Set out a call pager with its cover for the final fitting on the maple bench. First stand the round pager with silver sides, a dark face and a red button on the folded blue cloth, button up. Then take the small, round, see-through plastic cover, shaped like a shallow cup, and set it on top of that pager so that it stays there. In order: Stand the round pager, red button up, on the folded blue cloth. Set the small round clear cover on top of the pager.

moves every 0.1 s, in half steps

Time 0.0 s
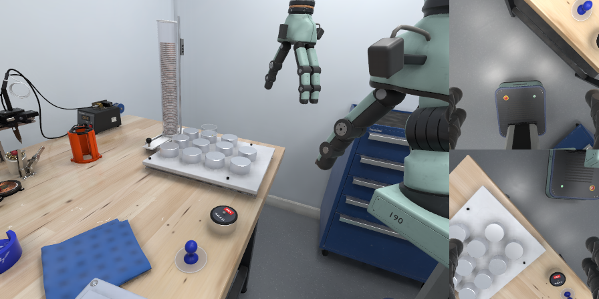C525 R545525409500600500539500408152t500408677i515590678m485590678e633446422 L550535303500600500461500592152t500592677i515409678m485409678e635453278

hold
R493506489499518502500t500504500i500497500m500497500
R484516475497544505500t500507500i500493500m500493500
R477524464497560505500t500510500i500490500m500490500
R477526462495566505500t500510500i500489500m500489500
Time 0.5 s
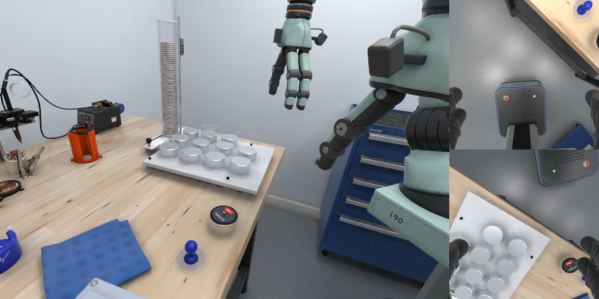C525 R541528404497600499508499400142t500417677i515581679m485581679e630446421 L550535303500600500461500592152t500592677i515409678m485409678e635453278

R479524462494566508500t500509500i500490500m500490500
R479524462494566508500t500508500i500489500m500489500
R477524462491566506500t500506499i500490499m500490499
R477524462491566506500t500506499i500490499m500490499
R477524462491566506500t500506500i500490500m500490500
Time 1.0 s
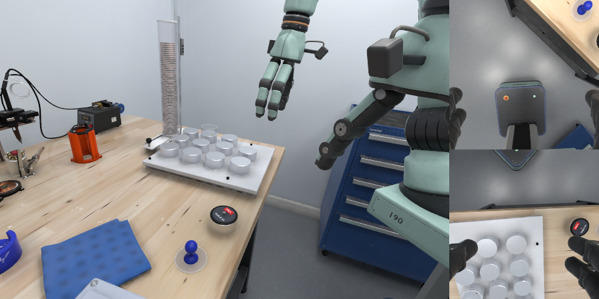C525 R535535394490599497449492414115t500428676i515565678m485565678e626445419 L550535303500600500461500592152t500592677i515409678m485409678e635453278

R477524462489566507500t500507500i500489500m500489500
R477524462489564505500t500508500i500494500m500494500
R477524462487564505500t500509500i500495500m500495500
R477524462487566505500t500509500i500497500m500497500
R479524462487566505500t500499500i500497500m500497500
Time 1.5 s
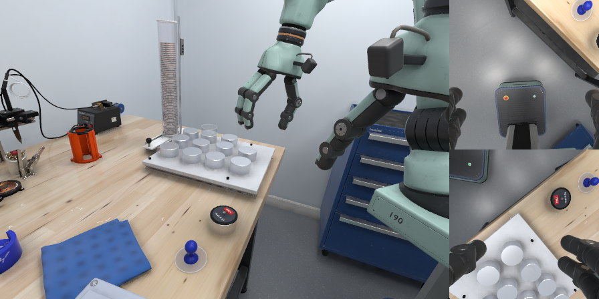C525 R528542384483598495410483460094t500440677i515556678m485556678e620446417 L550535303500600500461500592152t500592677i515409678m485409678e635453278

R479526462484564504500t500506501i500491500m500491500
R477526464484562504500t500499500i500499500m500499500
R477524466484562504500t500504500i500501500m500501500
R479524466483562504500
R479528466483562504500
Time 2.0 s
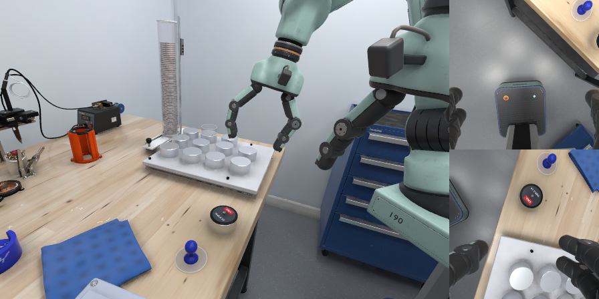C525 R522549375477597492404478518090t500442677i515555678m485555678e614447414 L550535303500600500461500592152t500592677i515409678m485409678e635453278

R479530466482562502500
R479528466480562503500
R480528468480560503500
R482528469480558503500
R482532469480558503500
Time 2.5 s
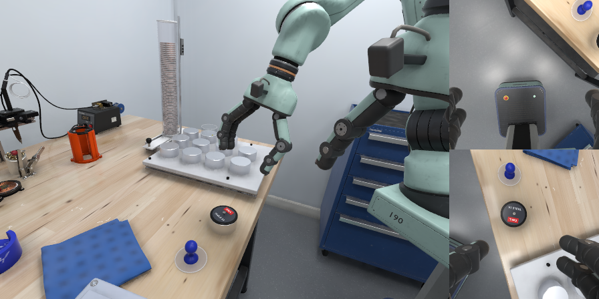C525 R517556366470595491429485569090t500442677i515555678m485555678e607448410 L550535303500600500461500592152t500592677i515409678m485409678e635453278

R483532471478558501500
R483532473478558501500
R480538470480552501500
R477554464484542502500
R477564462488528501500
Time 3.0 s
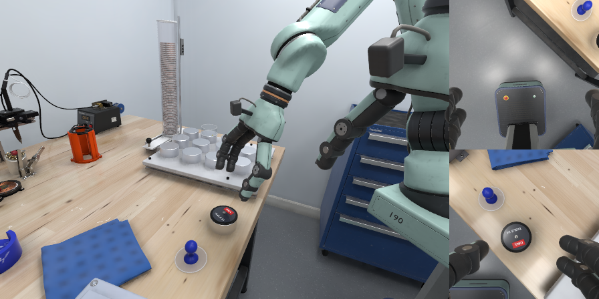C525 R511568358465593489467499595090t500442677i515555678m485555678e598450403 L550535303500600500461500592152t500592677i515409678m485409678e635453278

R483562471494514501500
R489546482
R496522491
R500506498
hold
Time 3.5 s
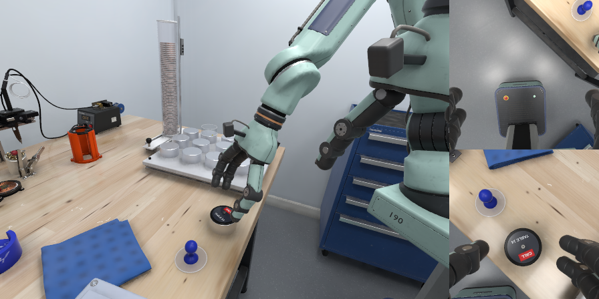C525 R509576354464593489471500596090t500442677i515555678m485555678e591453396 L550535303500600500461500592152t500592677i515409678m485409678e635453278

hold
R495524497t500502500i500497500m500497500
R492548494t500505500i500495500m500495500
R493556496t500509500i500495500m500495500
R498548499t500509500i500495500m500495500
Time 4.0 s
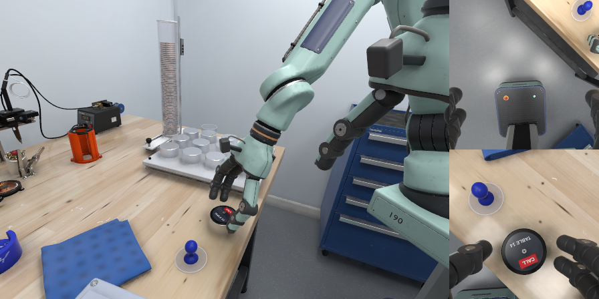C525 R507585353465593489471500596080t500449677i515551678m485551678e586456392 L550535303500600500461500592152t500592677i515409678m485409678e635453278

R500536500t500504500i500495500m500495500
R500526500t500503500i500495500m500495500
R500514500t500502500i500498500m500498500
Rt500508499i500495500m500495500
Rt500501500i500499500m500499500
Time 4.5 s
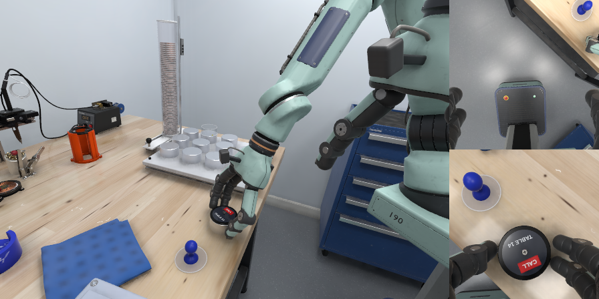C525 R508590353464593489471500596067t500456676i515545678m485545678e583458389 L550535303500600500461500592152t500592677i515409678m485409678e635453278

Ri500499500m500499500
Rt500501500i500499500m500499500
Rt500506500i500495500m500495500
R500502500t500510500i500492500m500492500
Rt500511500i500489500m500489500
Rt500501500i500498500m500498500
Rt500504498i500498499m500497499
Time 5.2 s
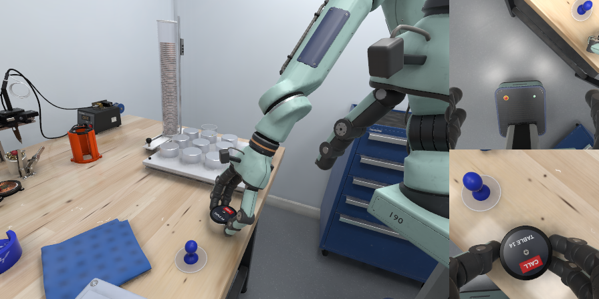C525 R508590353464593489471500596058t500460677i515540678m485540678e583458389 L550535303500600500461500592152t500592677i515409678m485409678e635453278

Rt500509497i500495498m500494498
Rt500513497i500492498m500492498
R500498500m500492499
R500488500t500512498i500491499m500491499
R500476498
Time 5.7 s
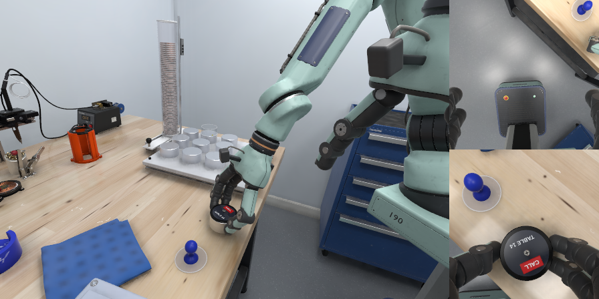C525 R507589353464593489471500596056t500462676i515540678m485540678e583458389 L550535303500600500461500592152t500592677i515409678m485409678e635453278

R498458499
R493446498
R477450491
R465464484
R472482486
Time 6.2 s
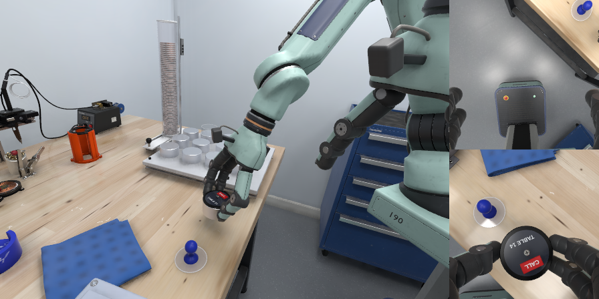C525 R502578351464593489471500596056t500462676i515540678m485540678e586456393 L550535303500600500461500592152t500592677i515409678m485409678e635453278

R488494495
hold
hold
R474500488
R447498476
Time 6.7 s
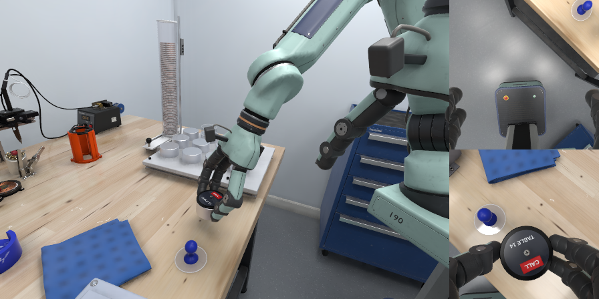C525 R498578349464593489471500596056t500462676i515540678m485540678e584457392 L550535303500600500461500592152t500592677i515409678m485409678e635453278

R424498467
R413496461e443544479
R408496458
R406496459
R408496458
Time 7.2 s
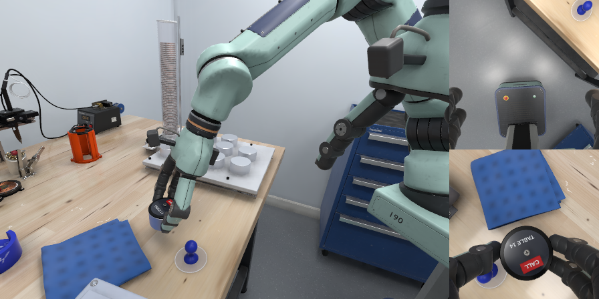C525 R475577339465593489471500596056t500462676i515540678m485540678e570469385 L550535303500600500461500592152t500592677i515409678m485409678e635453278

R408496458
R412496459
R417498462
R424506467
R433516471
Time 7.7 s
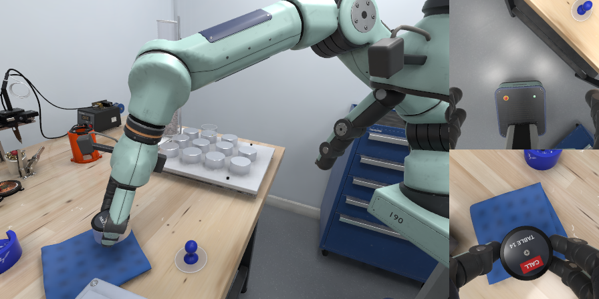C525 R453578330465593489471500596056t500462676i515540678m485540678e556488374 L550535303500600500461500592152t500592677i515409678m485409678e635453278

R450528479
R466534486
R482530492
R493522496
R498512499
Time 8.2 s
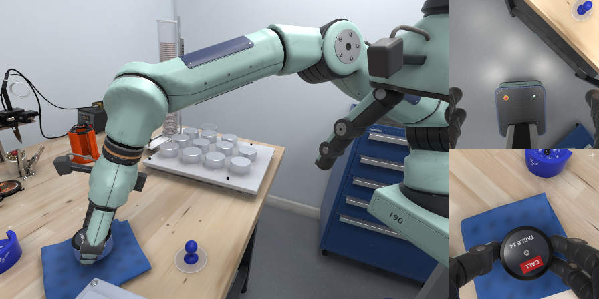C525 R446585327465593489471500596056t500462676i515540678m485540678e551501369 L550535303500600500461500592152t500592677i515409678m485409678e635453278

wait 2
Rt500507499i500494499m500494499
Rt500501500i500499500m500499500
Rt500499500i500501500m500501500
R500500500
Rt500499500i500501500m500501500
Ri500501500m500501500
Rt500496500i500505500m500505500
R500494500t500490500i500508500m500509500
R500474500t500490500
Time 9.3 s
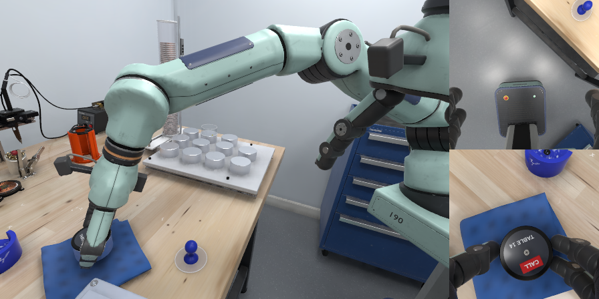C525 R446585327464593489471500596067t500456677i515545678m485545678e551501369 L550535303500600500461500592152t500592677i515409678m485409678e635453278

R501448504t500493500i500504500m500504500
R507426519t500498500
R516418539500502500500
R525438570500508500500
R533468593500514498500e531434569
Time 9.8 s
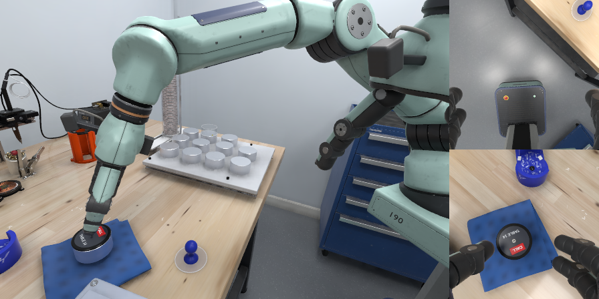C525 R449568335463592490473500596077t500450677i515549678m485550678e556488375 L550535303500600500461500592152t500592677i515409678m485409678e634453278

R536488607500516498500
R536492608500516498500
R540494606500518498500
R539494604500518500500
R538494606502518500500
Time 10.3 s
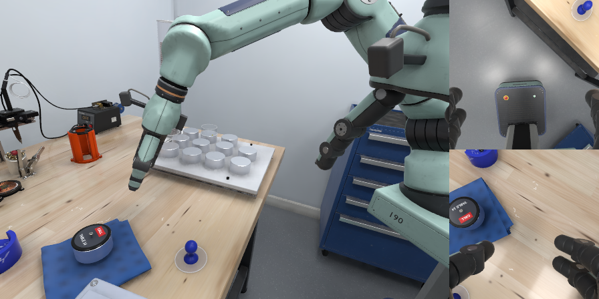C525 R459566363462592495488501599077t500450677i515549678m485550678e566473392 L550535303500600500461500592152t500592677i515409678m485409678e634453278

R536494608501518498500
R536494607500518498500
R538494606500516498500
R538494606502516500500
R538494606502518500500
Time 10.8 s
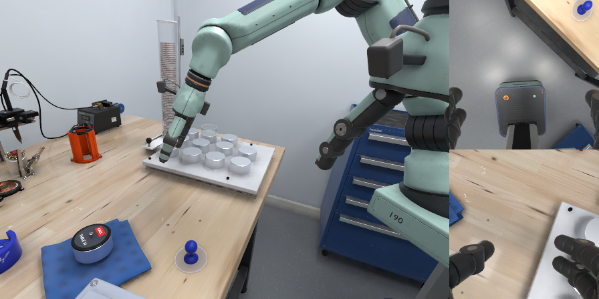C525 R469565392462593501504500600077t500450677i515549678m485550678e576465404 L550535303500600500461500592152t500592677i515409678m485409678e634453278

R535494605500518498500
R536494607500518498500
R536494607502518500500
R537494604502518500500
R537494604500516500500
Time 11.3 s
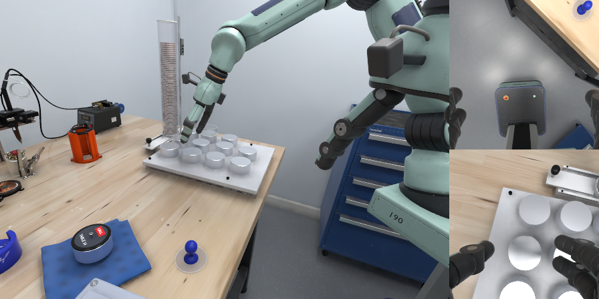C525 R479563420463593508520500598077t500450677i515549678m485550678e585460413 L550535303500600500461500592152t500592677i515409678m485409678e635453278

R538494606500518500500
R536494607500518498500
R535494605500516498500
R535496603500510500500
R534500597502506500500
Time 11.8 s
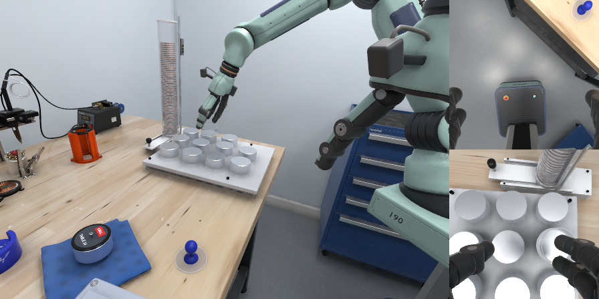C525 R489562448465593512534501594077t500450677i515549678m485550678e592459421 L550535303500600500461500592152t500592677i515409678m485409678e635453278

R529506579
R520510559
R512506532
R505502511e505502511
hold
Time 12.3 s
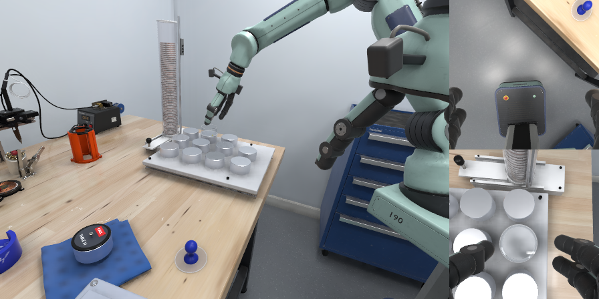C525 R494563461465593513535500594077t500450677i515549678m485550678e594460425 L550535303500600500461500592152t500592677i515409678m485409678e635453278

hold
hold
R489518497t500502500i500498500m500498500
R480536493t500501500i500499500m500499500
R480544494t500504500i500497500m500497500
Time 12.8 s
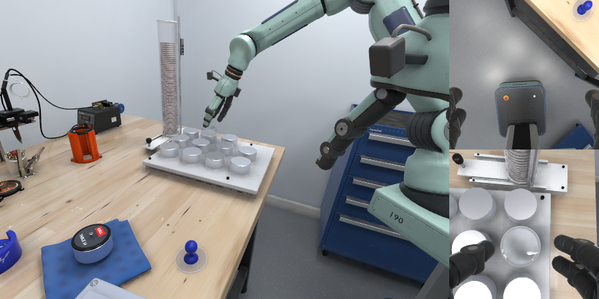C525 R492567460465593513535500594075t500451677i515548678m485549678e591462425 L550535303500600500461500592152t500592677i515409678m485409678e635453278

R489538497t500501500i500499500m500499500
R498528499
R500520500t500505500i500496500m500496500
R500512500t500501500i500499500m500499500
Rt500502500i500498500m500498500
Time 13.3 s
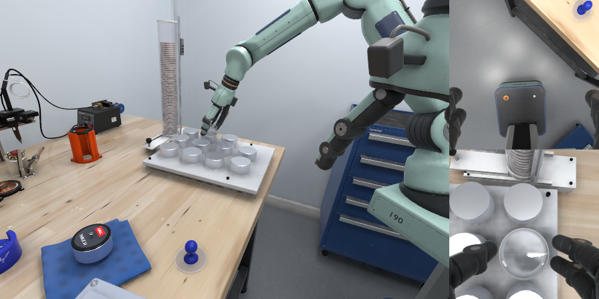C525 R491574460465593513535500594068t500455677i515545678m485546678e587464426 L550535303500600500461500592152t500592677i515409678m485409678e635453278

Rt500499500m500499500
hold
Rt500502500i500498500m500498500
R500502498t500505500i500495500m500495500
R501502496t500509500i500492500m500492500
Rt500511500i500489500m500490500
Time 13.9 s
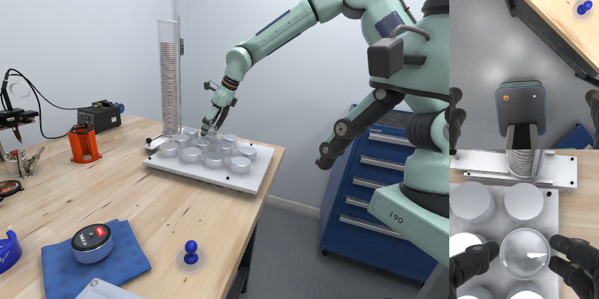C525 R491574459465593513535500594061t500458677i515541678m485542678e587464426 L550535303500600500461500592152t500592677i515409678m485409678e635453278

Rt500505500i500489500m500489500
Ri500499500m500499500
Rt500507498i500497499m500497499
Rt500513497i500494498m500495498
Rt500514497i500491498m500492498
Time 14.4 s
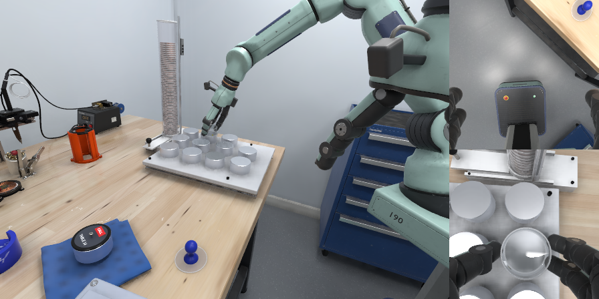C525 R491574459465593513535500594055t500461677i515539678m485539678e587464426 L550535303500600500461500592152t500592677i515409678m485409678e635453278

R500490500i500490498m500490498
R500478500
R499466494
R497462486
R492466473
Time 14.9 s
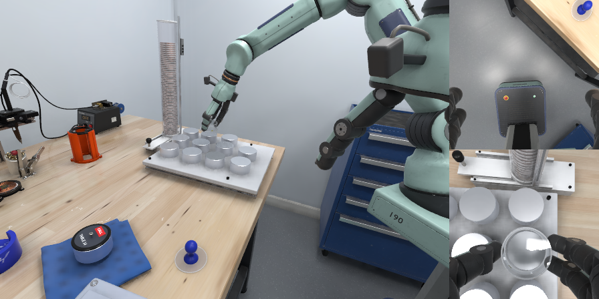C525 R490569458465593513535500594054t500462677i515538678m485538678e589462425 L550535303500600500461500592152t500592677i515409678m485409678e635453278

R490478465
R492490475
hold
hold
R500500500
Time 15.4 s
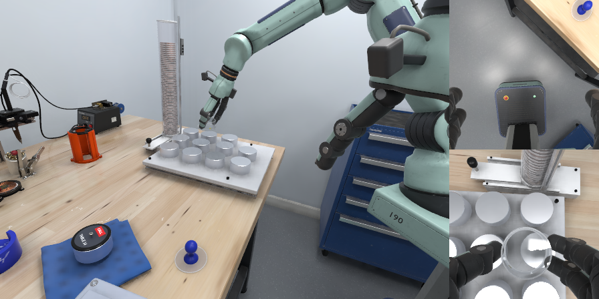C525 R489566453465593513535500594054t500462677i515538678m485538678e589461423 L550535303500600500461500592152t500592677i515409678m485409678e635453278

R499500494
R490500467500494500500
R479500437500488500500
R470500410500484500500
R467500397500482498500
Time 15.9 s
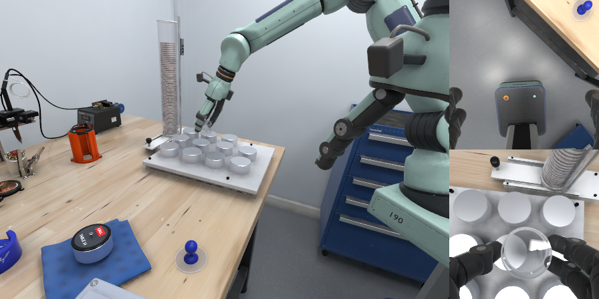C525 R485566442464593510528500596054t500462677i515538678m485538678e588461420 L550535303500600500461500592152t500592677i515409678m485409678e635453278

R466500393500482498500
R464500392500482498500
R463502390500482500500
R463502390500482500500
R464500392500480500500
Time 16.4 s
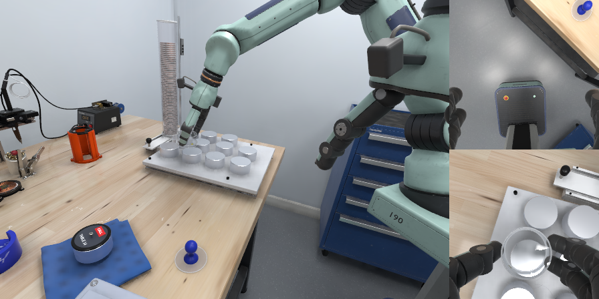C525 R475566413464593505512499599054t500462677i515538678m485538678e580463411 L550535303500600500461500592152t500592677i515409678m485409678e635453278

R466500391500480498500
R466500391500482498500e465524467
R464502392500482500500
R464502393500482500500
R464500392500480500500
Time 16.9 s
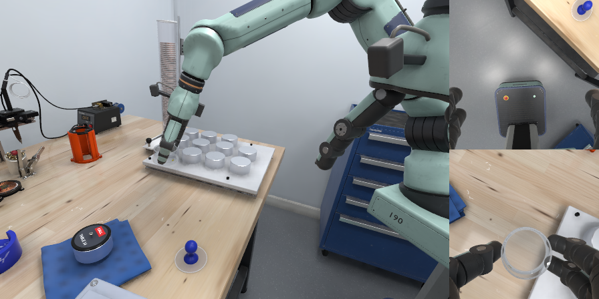C525 R465566384466594499494499600054t500462677i515538678m485538678e571470401 L550535303500600500461500592152t500592677i515409678m485409678e635453278

R465500389498480500500
R466502391498482500500
R464502393500482498500
R463500390500482498500
R463502390500484500500
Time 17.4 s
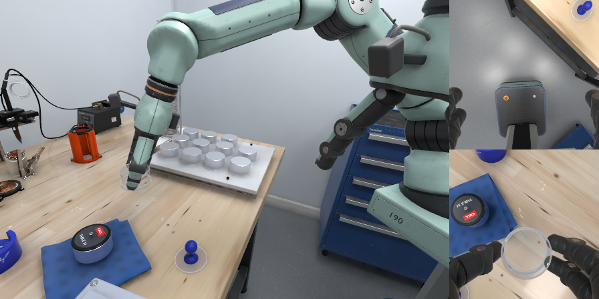C525 R455567355468594492477500597054t500462677i515538678m485538678e560481386 L550535303500600500461500592152t500592677i515409678m485409678e635453278

R464502393500486502500
R467504399
R469508407
R476518428
R484528452
